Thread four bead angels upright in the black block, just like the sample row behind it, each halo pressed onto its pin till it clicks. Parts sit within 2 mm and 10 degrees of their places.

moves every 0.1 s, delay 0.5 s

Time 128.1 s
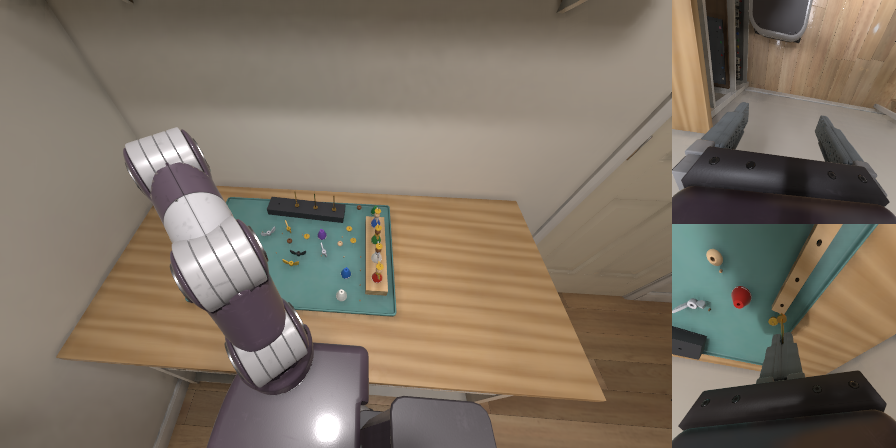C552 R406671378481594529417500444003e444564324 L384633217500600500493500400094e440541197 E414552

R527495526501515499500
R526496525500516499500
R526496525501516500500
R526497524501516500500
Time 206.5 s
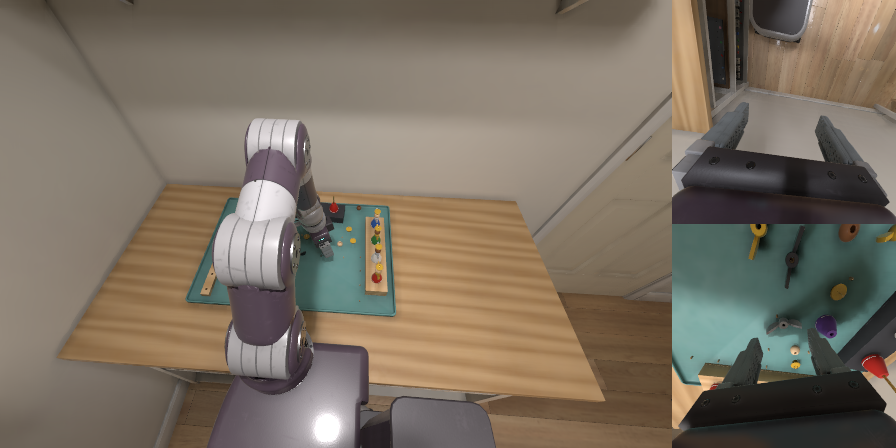C552 R492687372519598508463500593064e478568337 L384634217500600500493500400094e440542196 E414552

R500509500
R500509500
R500508500
R500506499
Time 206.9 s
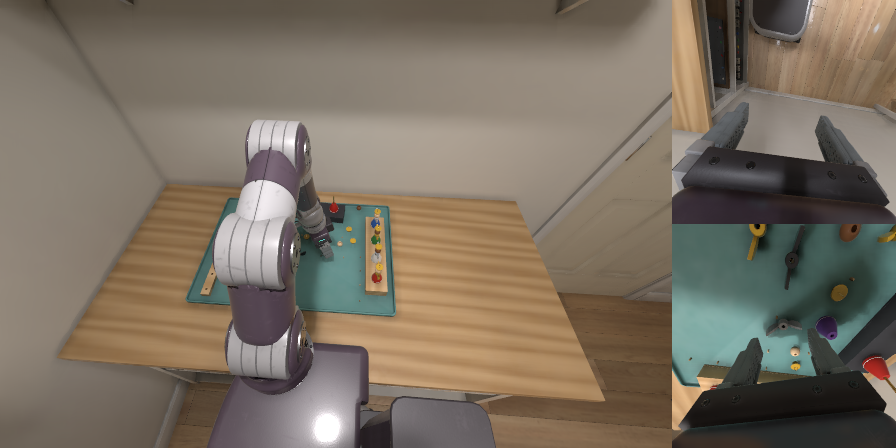C552 R492689372519598508463500593064e478569338 L384634217500600500493500400094e440542197 E414552

R500504499
R500502499
hold
hold
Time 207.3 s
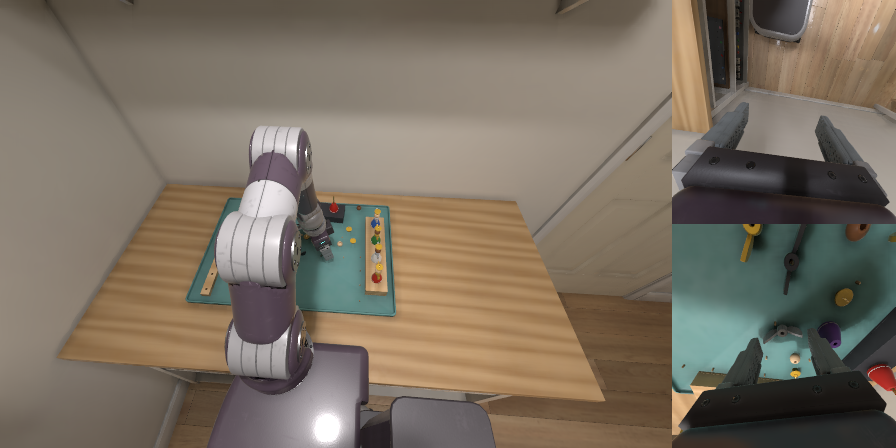C552 R492693372519598508463500593064e479573340 L384634217500600500493500400094e440542196 E414552

R500499499500500500497
hold
R500499499500500500497
hold
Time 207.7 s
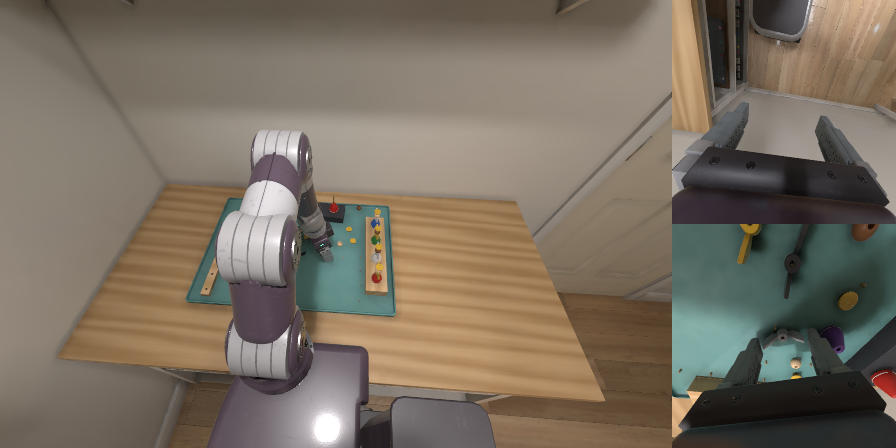C552 R491695372519598508463500593064e479574340 L384634217500600500493500400094e440542196 E414552

R500499499500500500497
hold
R500499499500500500497
hold
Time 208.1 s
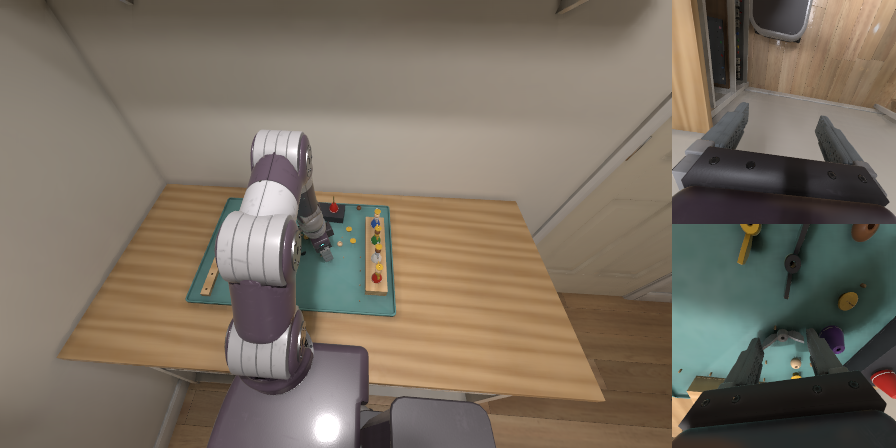C552 R491694372519598508463500593058e478574340 L384634217500600500493500400094e440542196 E414552

R501499499500500500497
hold
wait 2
R500495499
R500491498
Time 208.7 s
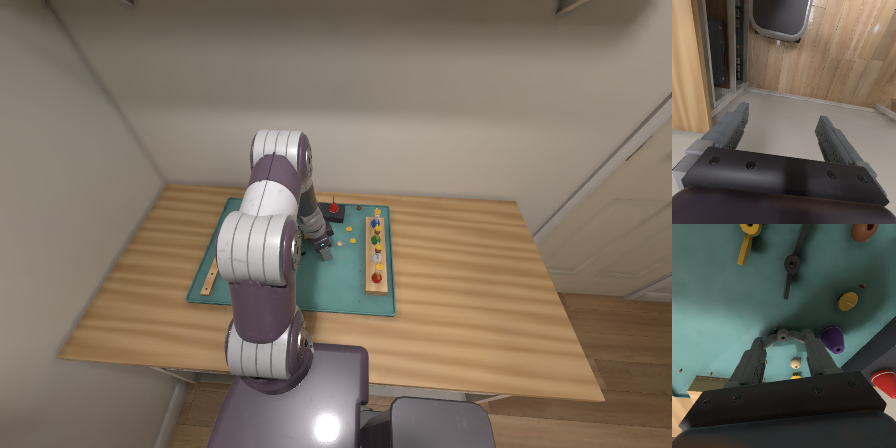C552 R491694372519598508463500593053e479574340 L384634217500600500493500400094e440542196 E414552

R501487498
R501484499
R500482499500497500500
R500479500500494500500
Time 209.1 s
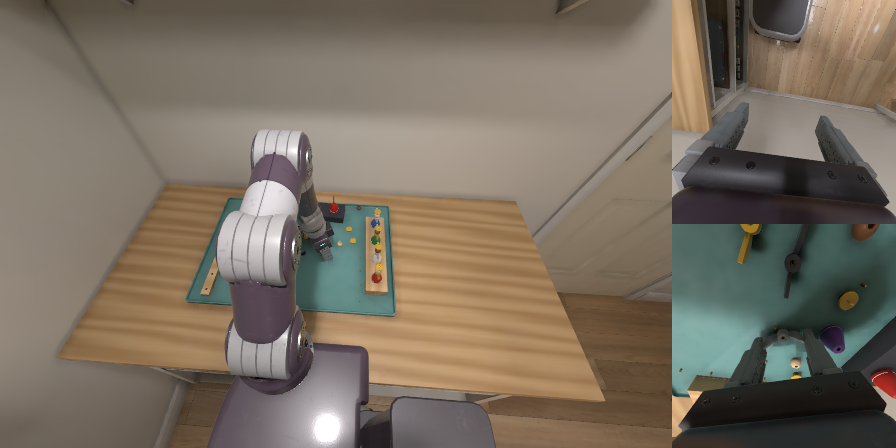C552 R492694372519598508463500593053e479574340 L384634217500600500493500400094e440542196 E414552

R500475500500490500500
R500473500500487500500
R500473500500485500500
R499474502500484500500
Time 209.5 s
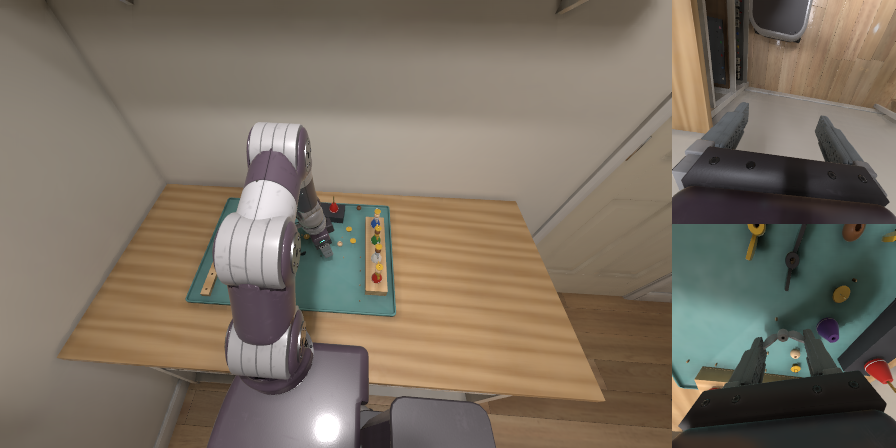C552 R492687372519598508461500592053e478568337 L384634217500600500493500400094e440542196 E414552

R499476504500485500500
R499478506500485500500
R497480509499484500500
R496482513499484500500
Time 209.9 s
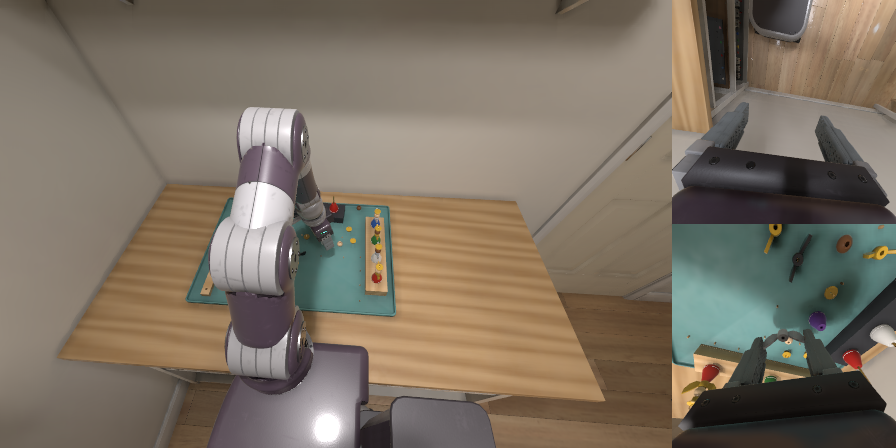C552 R491676373517598512444499583053e479559332 L384634217500600500493500400094e440542197 E414552

R496485516500484500500
R496487517500484500500
R495490520500484500500
R495494522500484500500
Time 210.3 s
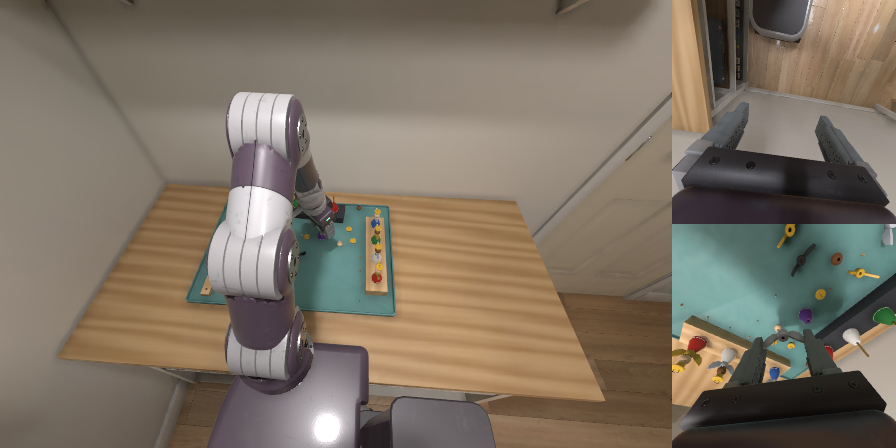C552 R490666376514598516426500567053e479552328 L384634217500600500493500400094e440542197 E414552

R494497523501484500500
R493498525501484500500
R493498527500484500500
R493498530501486500500
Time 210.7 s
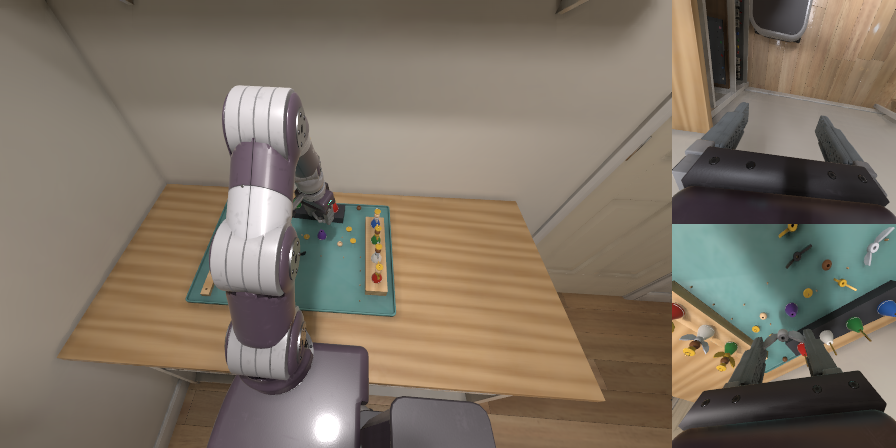C552 R488660384510598518412500547053e479551328 L384634217500600500493500400094e440542197 E414552

R494499530501491500500
R494499529501496500500
R495499526501498500500
R496499523
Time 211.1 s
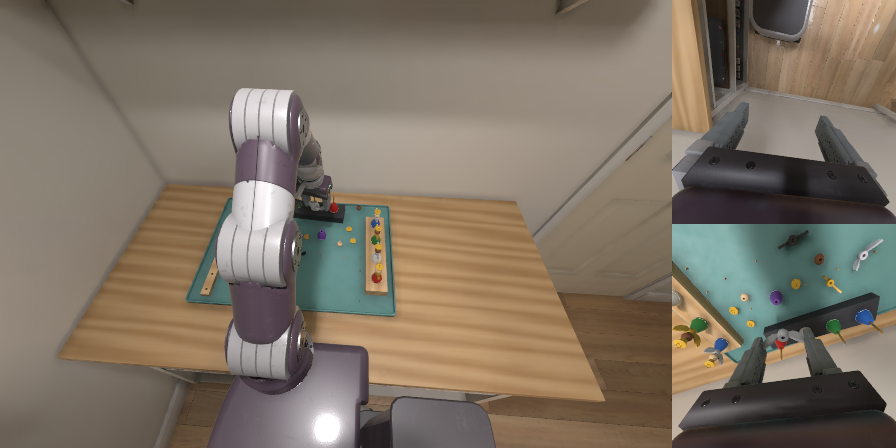C552 R485660395505598520403500524053e478555334 L384634217500600500493500400094e440542196 E414552

R497502519
R497506516
R498509510
R500510504
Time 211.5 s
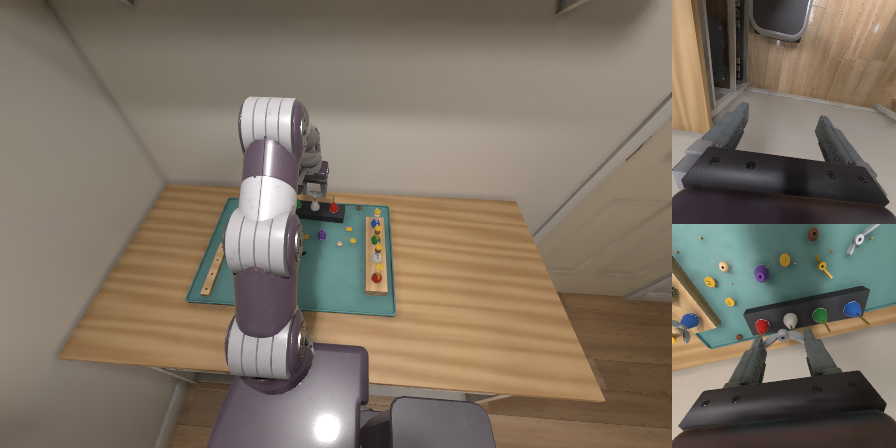C552 R482660408503598520401500514053e478562341 L384634217500600500493500400094e440542196 E414552

R500509501
R500506500
hold
hold
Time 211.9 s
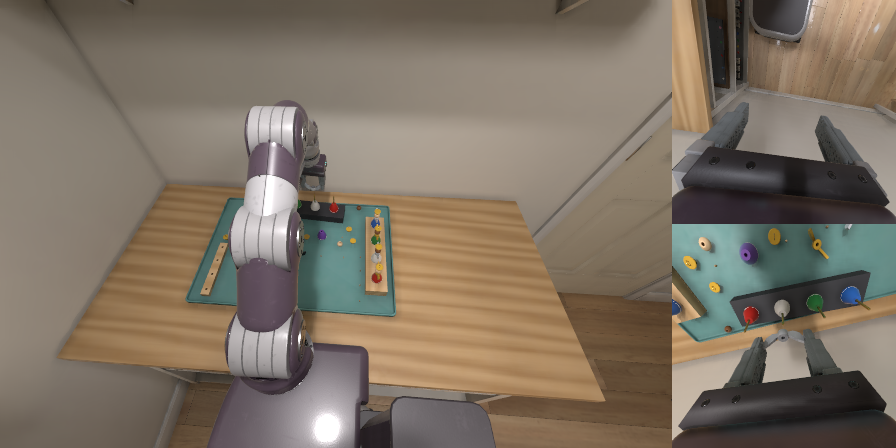C552 R481663416503598520401500515053e477568346 L384634217500600500493500400094e440542196 E414552

hold
R501500499
hold
R501501499
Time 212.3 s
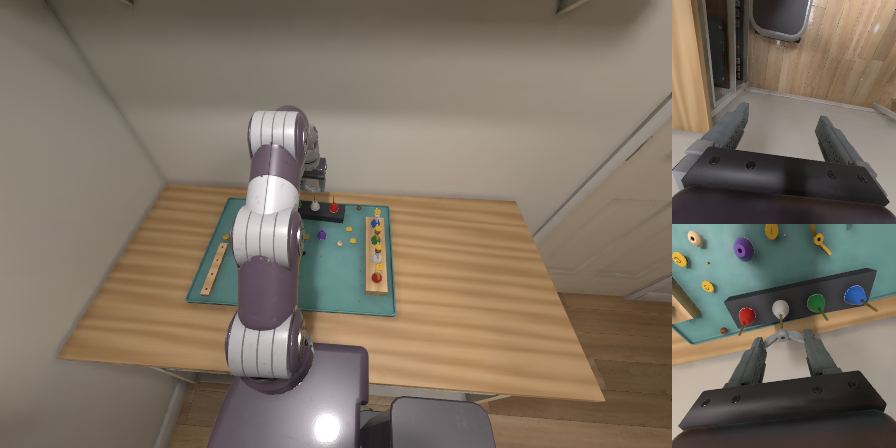C552 R481666416503598521401500514053e477570347 L384634217500600500493500400094e440542196 E414552

R501501499
R501502499
R500502499
R500502499
R500503499
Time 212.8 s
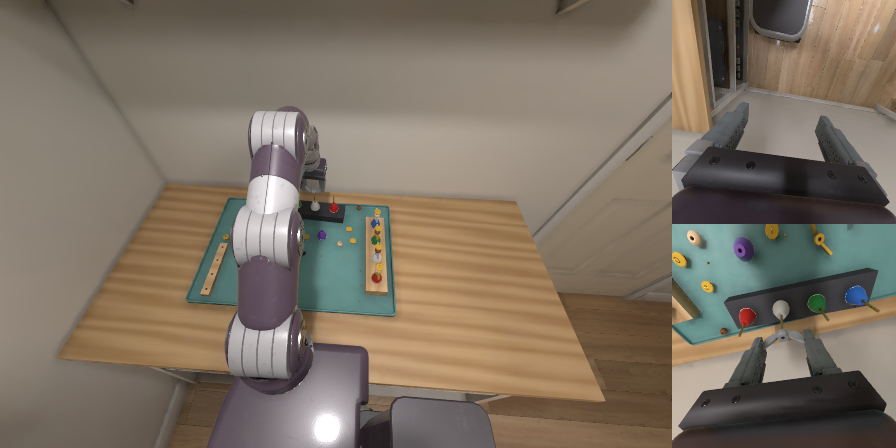C552 R481666416503598521401500514053e477570347 L384634217500600500493500400094e440542196 E414552

R500503499
R500504499
R500504499
R501504499
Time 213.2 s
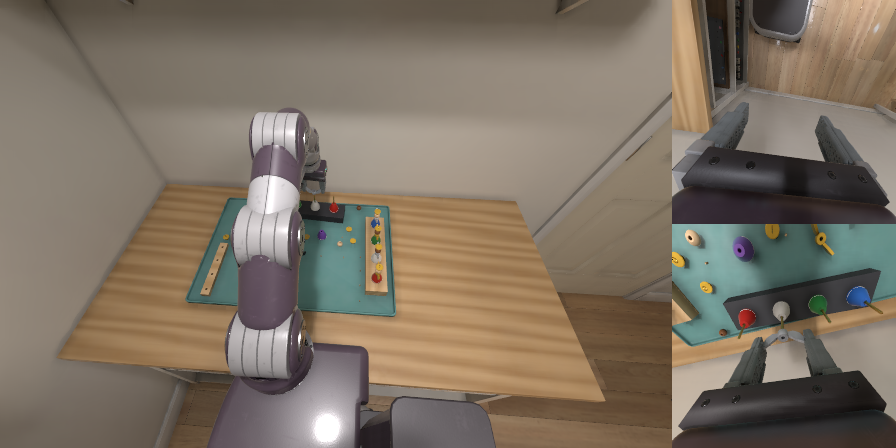C552 R481668416503598521401500514053e477571348 L384634217500600500493500400094e440542196 E414552

R501504499
R500505499
R500505499
R501504499
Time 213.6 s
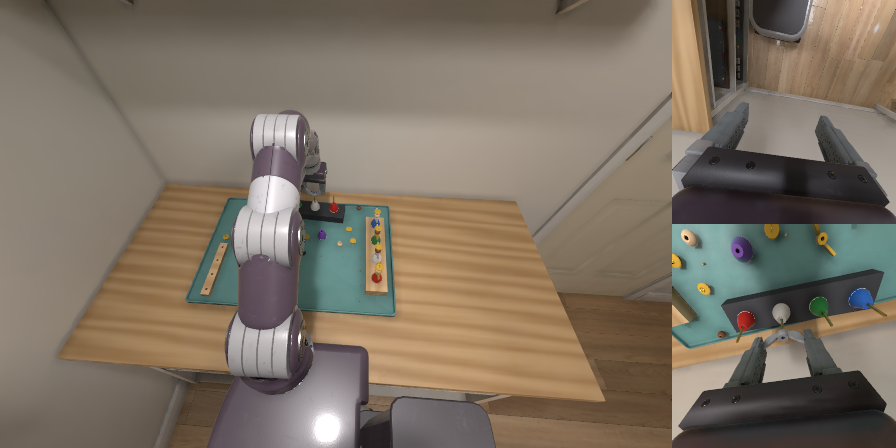C552 R481670416503598521401500514053e477572348 L384634217500600500493500400094e440542196 E414552

R501504498
R500504498
R500504499
R500505499
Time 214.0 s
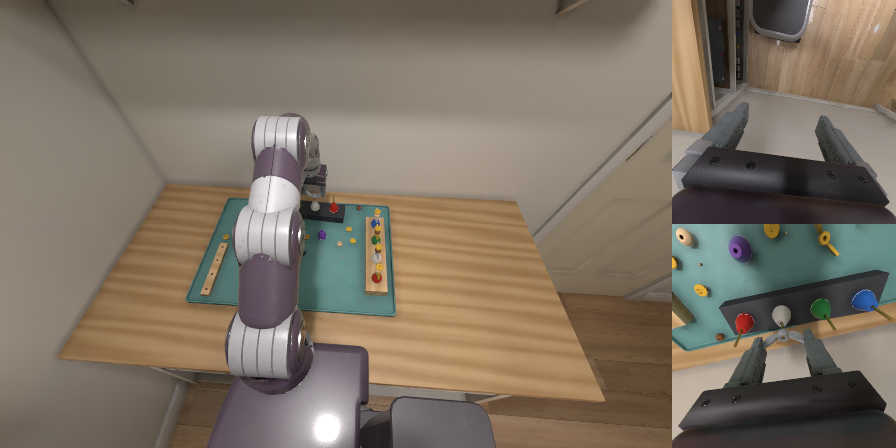C552 R481673416503598521401500514053e477574349 L384634217500600500493500400094e440542196 E414552

R501505499
R501504499
R500503499
R500502499
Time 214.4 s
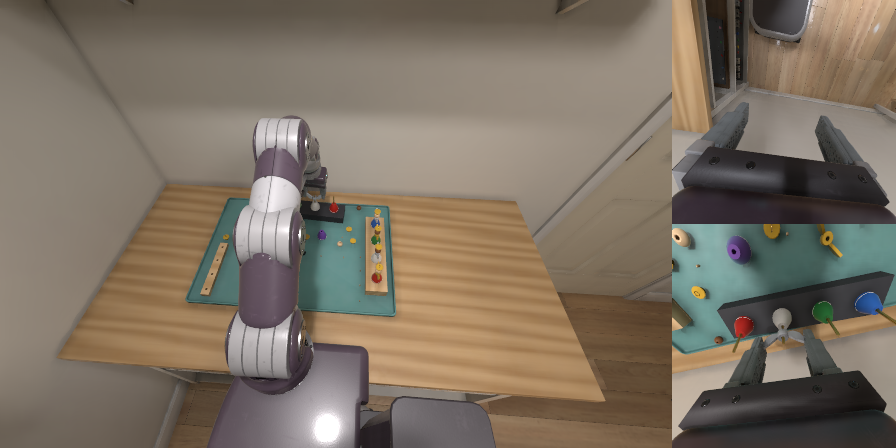C552 R481675416503598521401500514053e477575350 L384634217500600500493500400094e440542196 E414552

R500501499
R500501499
hold
hold
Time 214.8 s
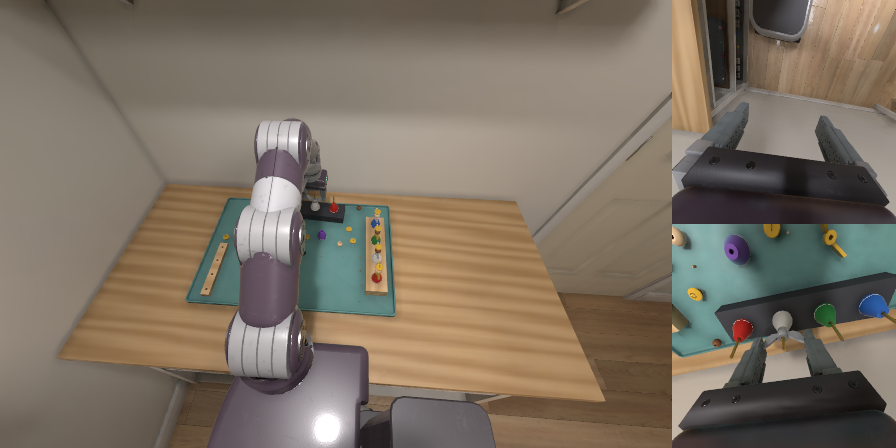C552 R481677416503598521401500515053e477577350 L384634217500600500493500400094e440542196 E414552

R500501499500500500508
hold
hold
hold
hold
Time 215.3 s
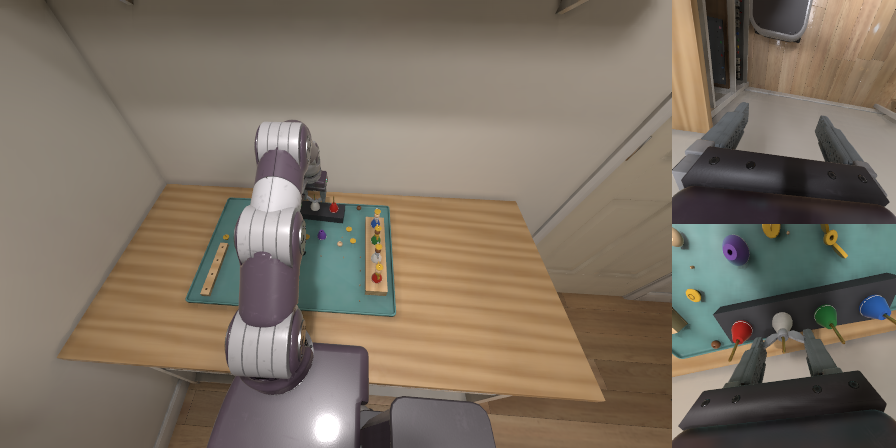C552 R481678416503598521401500514053e477577351 L384634217500600500493500400094e440542196 E414552

hold
hold
R501493499
R501488499
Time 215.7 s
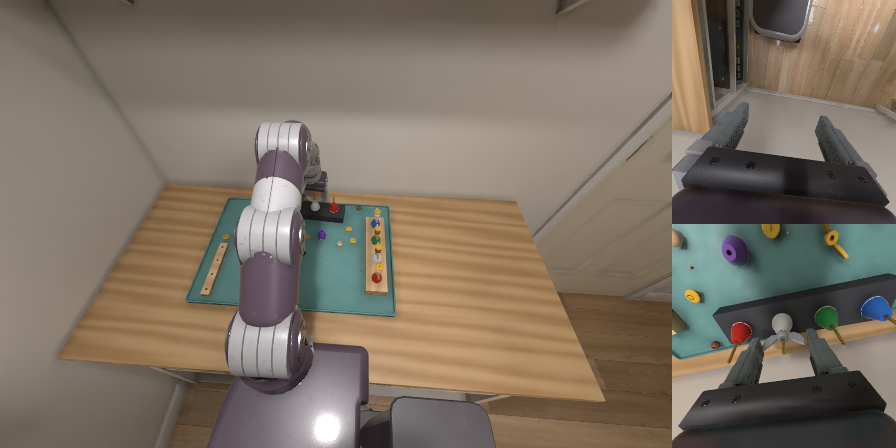C552 R481678416503598521401500514061e477577351 L384634217500600500493500400094e440542196 E414552

R500483499
R500481497
R498479492
R496480486
R493487477
R491495470499500500504
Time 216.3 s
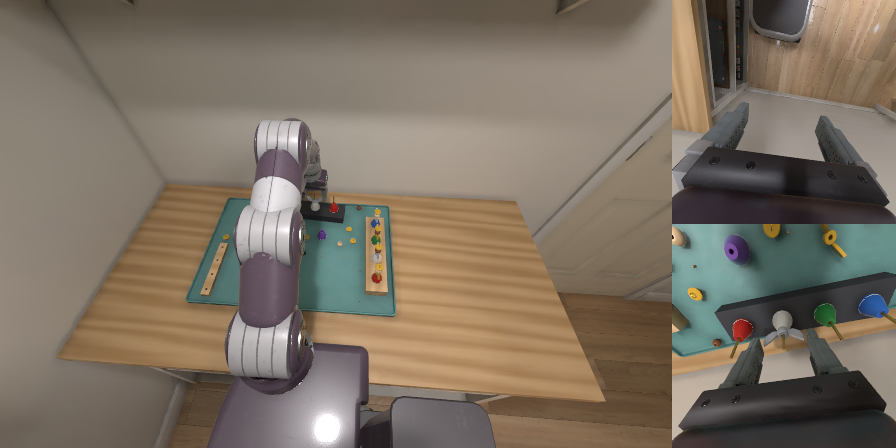C552 R482675416503598521401500515061e477575349 L384634217500600500493500400094e440542196 E414552

R490499465
R490501463
R489501462
R489502462
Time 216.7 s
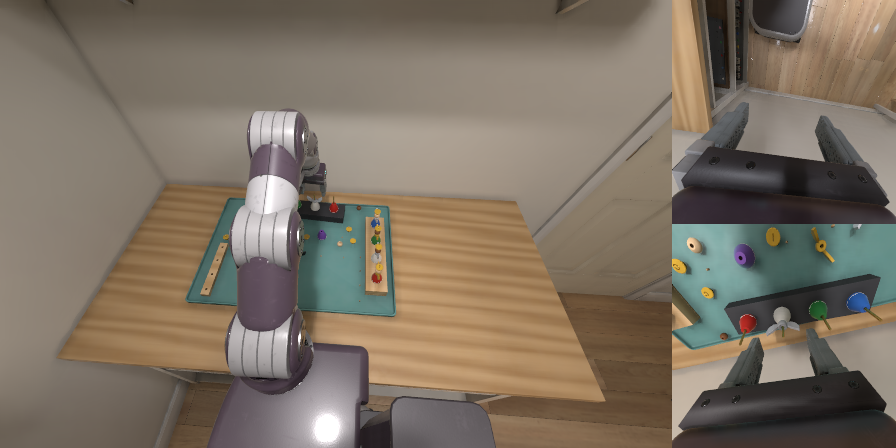C552 R480667412503598521401500514061e476566344 L384634217500600500493500400094e440542196 E414552

R488503461499501501500e494485487 Le500501500
R487503461499501501503
R488502462
R488503462499500500497
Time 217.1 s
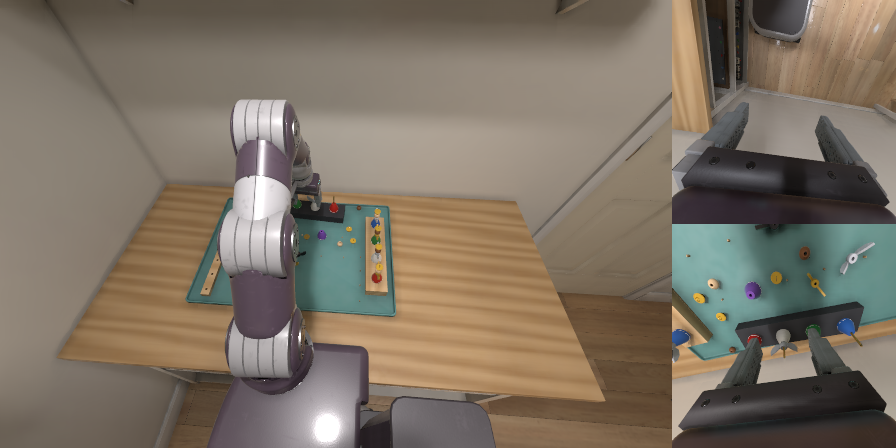C552 R476667397503598521401500514065e474559336 L384634217500600500493500400094e440542196 E414552

R488506464
R489511467
R492518474
R495523483
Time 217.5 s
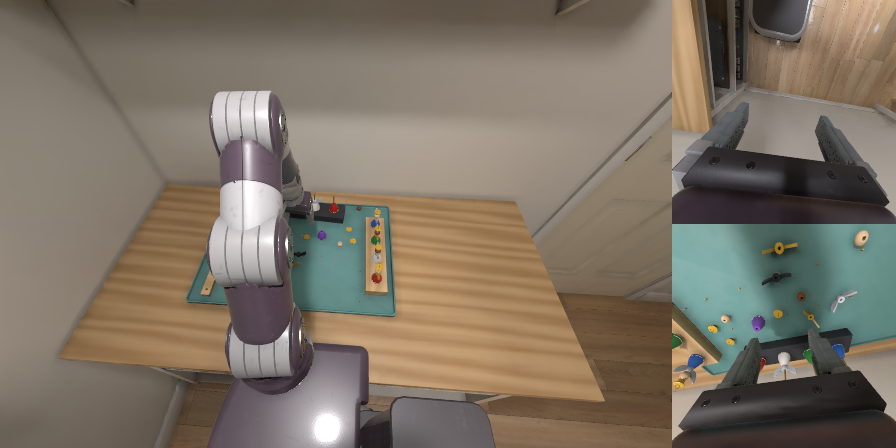C552 R470669380503598521401500515068e471553330 L384634217500600500493500400094e440542196 E414552

R498523490
R500521494
R500518497
R500515498
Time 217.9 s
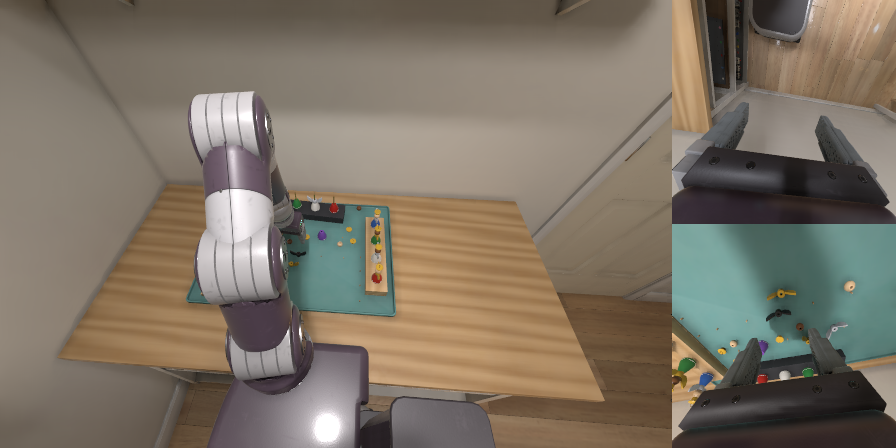C552 R466673366503598520401500515065e468554325 L384634217500600500493500400094e440542197 E414552

R500511499
R500506500
R501502499
R501500499
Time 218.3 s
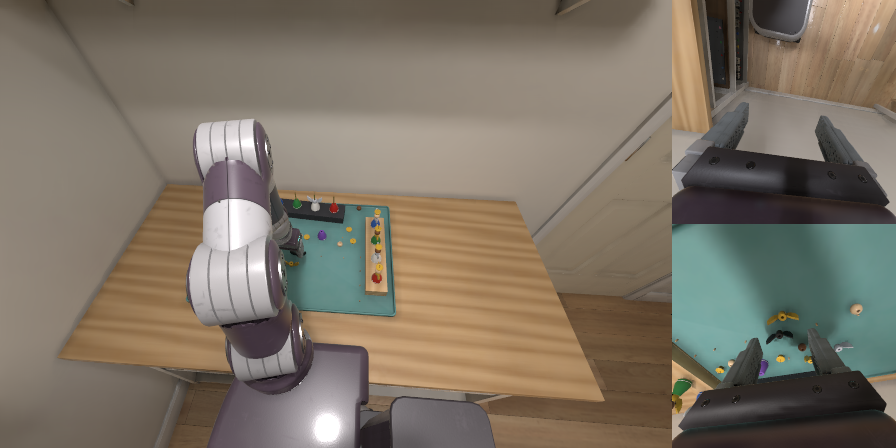C552 R465683362503598520401500515065e467563324 L384634217500600500493500400094e440542197 E414552

hold
hold
R500502500
R500505500
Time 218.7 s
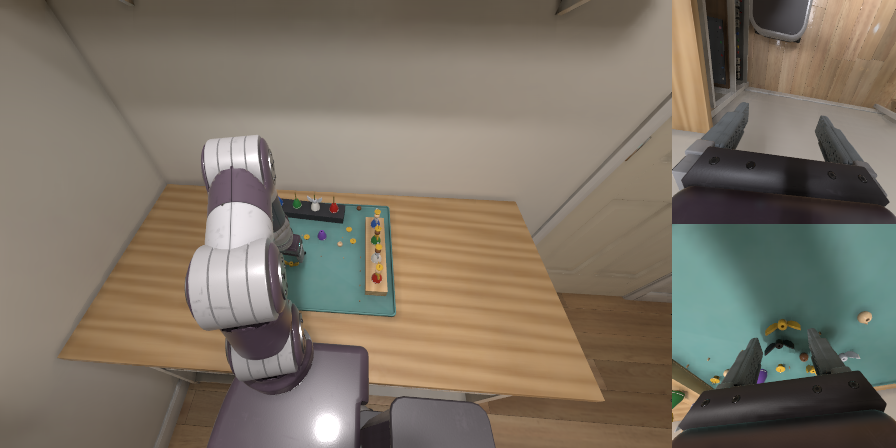C552 R464688362503598520401500515065e467567325 L384634217500600500493500400094e440542197 E414552

R500507500
R500508500
R500508499
R500507499
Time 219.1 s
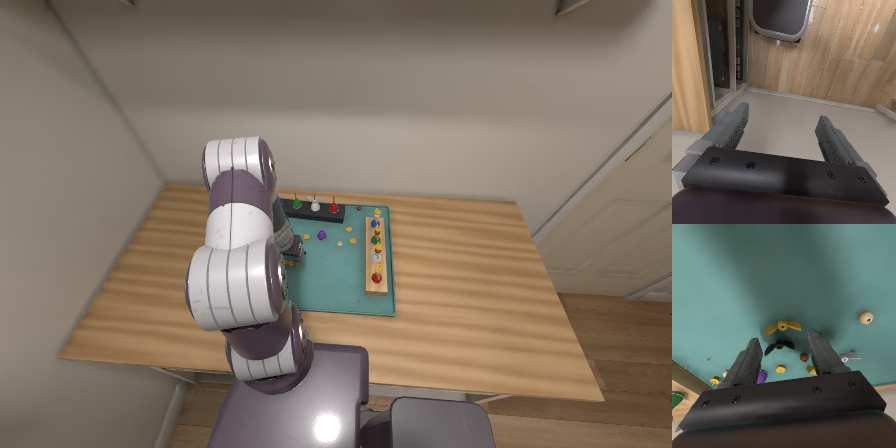C552 R464689362503598520401500515065e467568325 L384634217500600500493500400094e440542197 E414552

R501505499
R501504499
hold
hold
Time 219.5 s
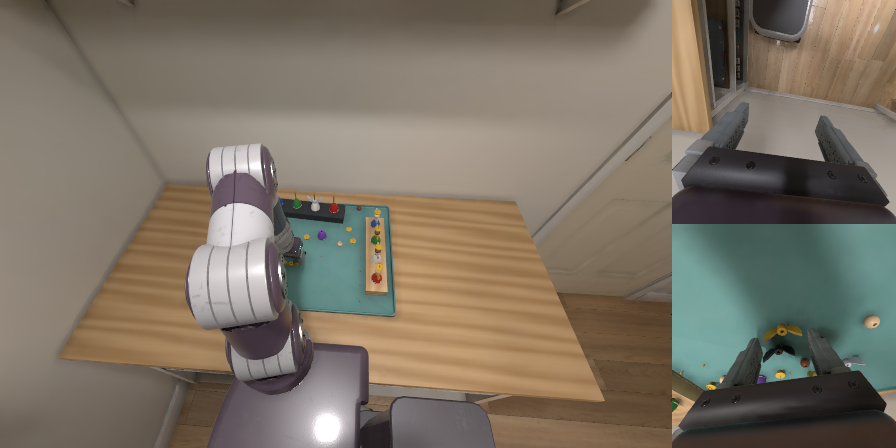C552 R464693362503598520401500515065e467572325 L384634217500600500493500400094e440542197 E414552

hold
R500499499500500500497
hold
hold
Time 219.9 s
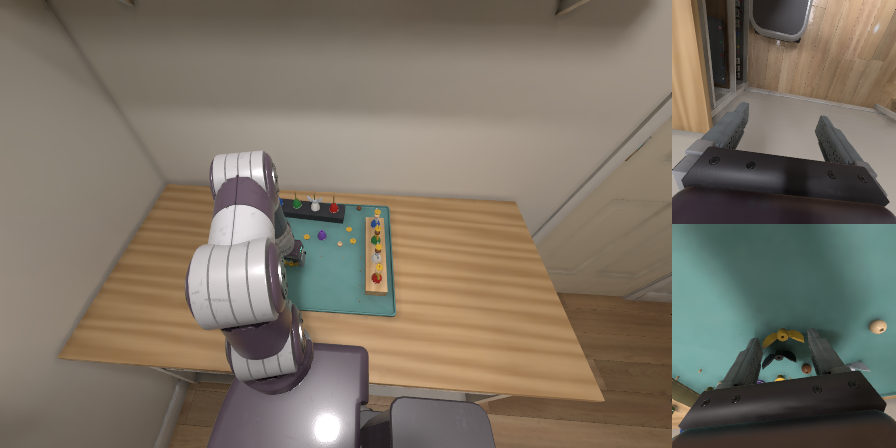C552 R464695362503598520401500515065e467574325 L384634217500600500493500400094e440542197 E414552

R501499499501500500497
hold
R500499499500500500497
R500499499
R500499499500500500497
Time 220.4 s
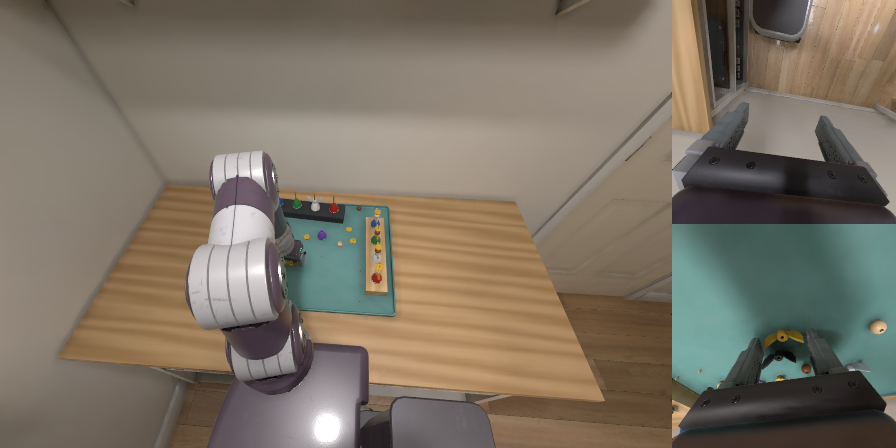C552 R464695362503598520401500515062e467574325 L384634217500600500493500400094e440542197 E414552

hold
R501499499500500500497
hold
hold
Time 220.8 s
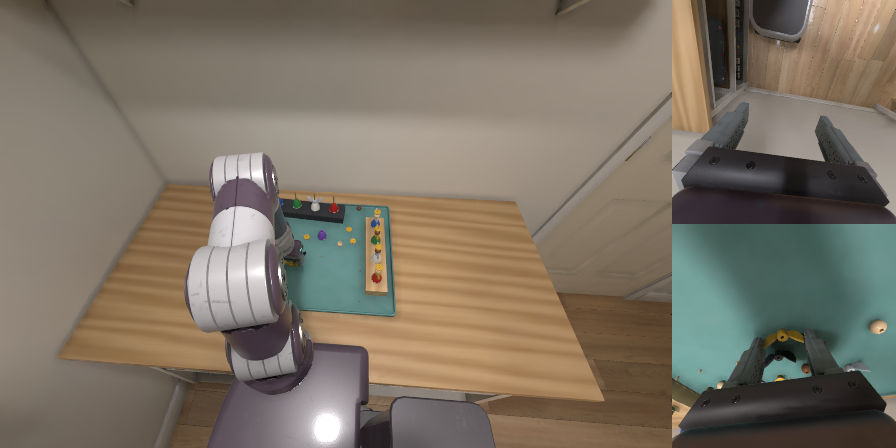C552 R464695362503598520401500515056e467574325 L384634217500600500493500400094e440542197 E414552

hold
hold
R500495499
R500491499
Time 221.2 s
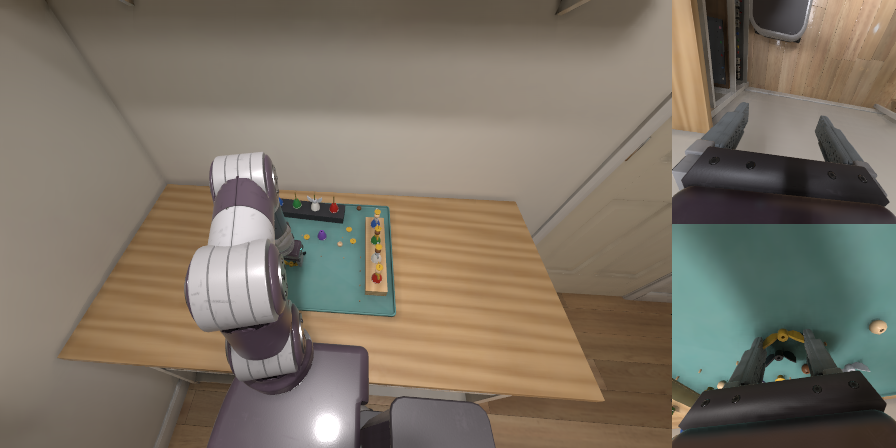C552 R464695362503598520401500515053e467574325 L384634217500600500493500400094e440542197 E414552

R500487499
R500484500
R500482499
R500479499
R500475499
R500473499
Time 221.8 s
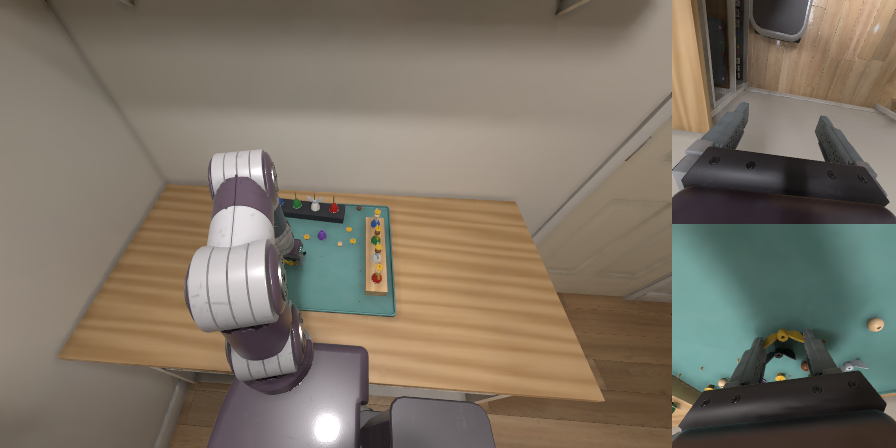C552 R464692362503598520401500515053e467571325 L384634217500600500493500400094e440542197 E414552

R501470501
R503468503
R507468508500499500500
R511470514
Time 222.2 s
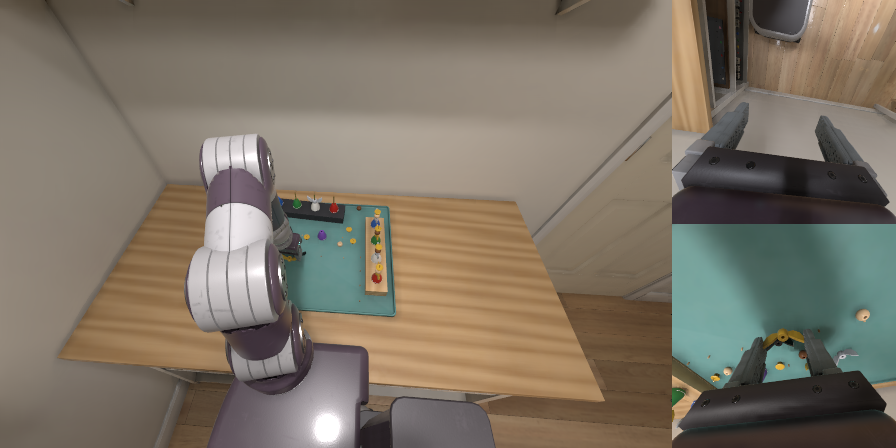C552 R464683362503598520401500515053e467562324 L384634217500600500493500400094e440542197 E414552

R515476522
R519482528
R521489531
R521495531
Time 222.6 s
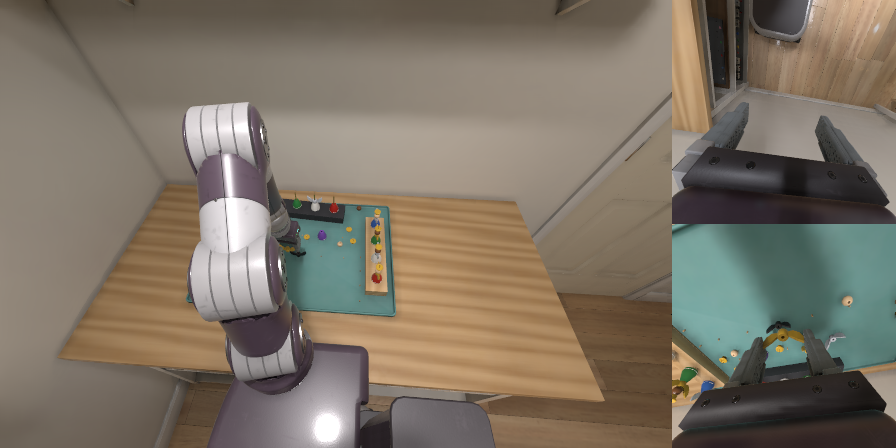C552 R465670364503598521401500515053e468550322 L384634217500600500493500400094e440542197 E414552

R521498531
R521499530501499500500
R521499530
R521499530
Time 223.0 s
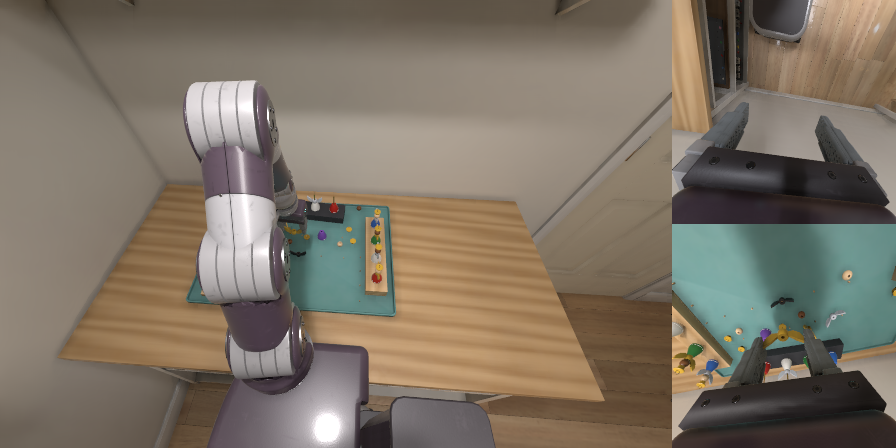C552 R472661374503598520401500514053e473548324 L384634217500600500493500400094e440542197 E414552

R521499529
R520498529
R519499526
R518500524
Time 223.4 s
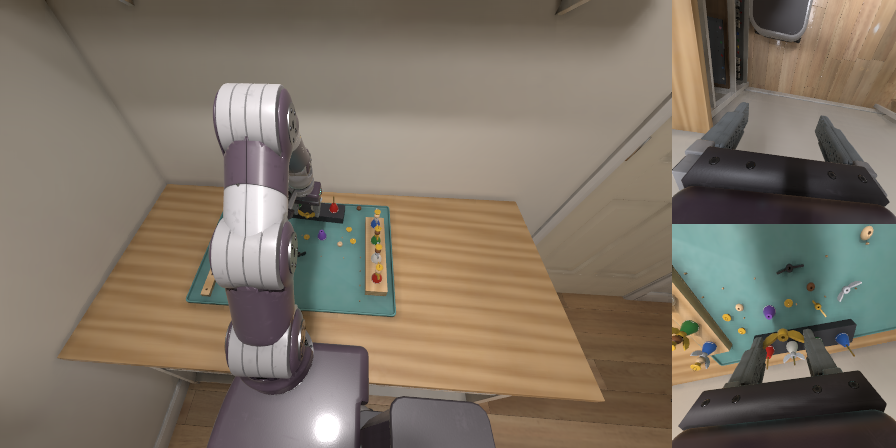C552 R481660388502598520401499513053e478553331 L384634217500600500493500400094e440542196 E414552

R516500522
R514500520
R511503516
R509506512
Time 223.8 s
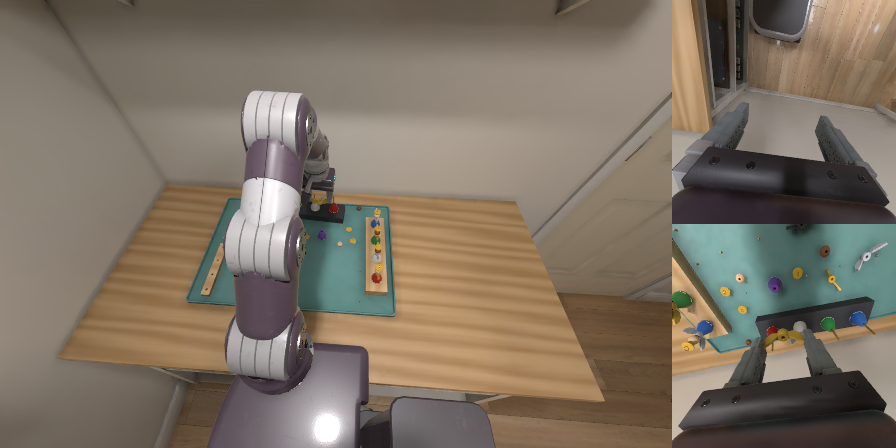C552 R490660401502598520401499513053e482559338 L384634217500600500493500400094e440542196 E414552

R506508508
R503510503
R501509500
R500505499
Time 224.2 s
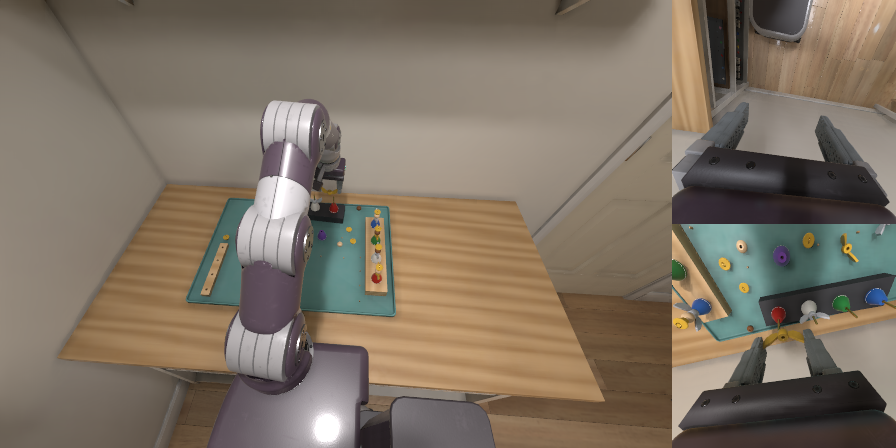C552 R496661411502598520401499513053e485566343 L384634217500600500493500400094e440542196 E414552

R499502499
hold
R500499499
hold
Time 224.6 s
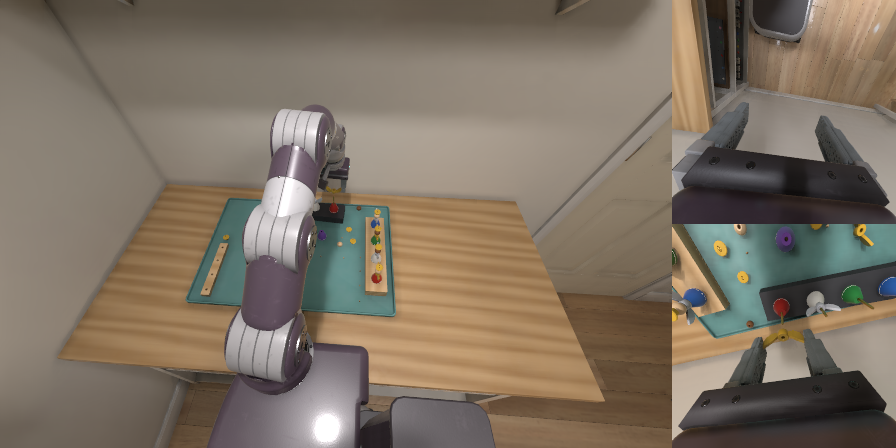C552 R498665414502598520401500513053e487570346 L384634217500600500493500400094e440542196 E414552

hold
hold
R500500498
R500501498
